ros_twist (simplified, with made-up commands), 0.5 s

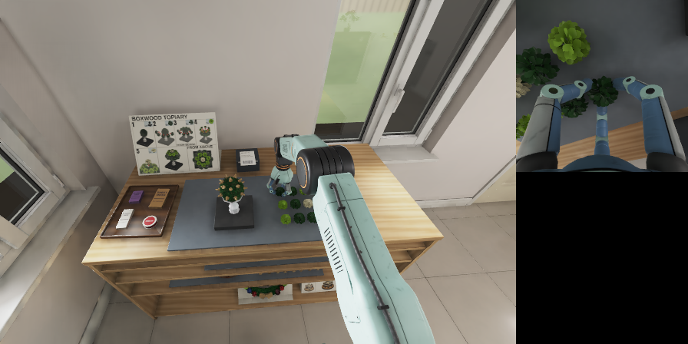R 631 -138 817, 0 0 -100, 97 26 0, 36, tips 0 -24 147, 22 14 147, -24 13 147. Base. Head -20 42. Camera 51 181 1526, 70 -25 -67, -34 -94 0

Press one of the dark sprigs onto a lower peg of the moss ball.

twist: {linear: {x: -0.001, y: 0.000, z: 0.020}, angular: {x: 0.00, y: 0.00, z: 0.00}}
gripper: {position: 0.019}
thumb: {thumb_x: 0.000, thumb_y: 0.027, thumb_z: -0.014}
index: {index_x: -0.035, index_y: -0.022, index_z: -0.021}
middle: {middle_x: 0.036, middle_y: -0.021, middle_z: -0.021}
cmd_vel: {linear: {x: 0.000, y: 0.000}, angular: {z: 0.000}}
head: {pan: 0.00, tilt: 0.00}
